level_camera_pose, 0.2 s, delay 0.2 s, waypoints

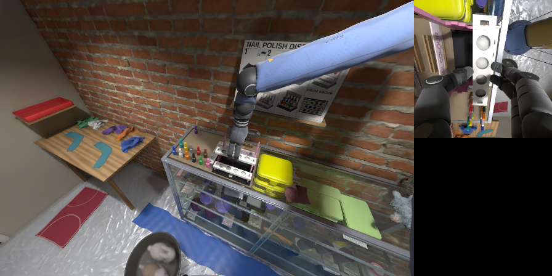R 140 510 475, 0 100 -2, -42 -2 -91, 35, tips 0 -32 176, 15 26 178, -15 26 178. Base. Head 0 40. Camera 1768, 0 65 76, 100 0 0
R535627369500600498458498409035t500500500i500500500m500500500 B500500500 E500500

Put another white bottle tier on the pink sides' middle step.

R537635371499600499458498409021t500508497i500495498m500495499 E501500
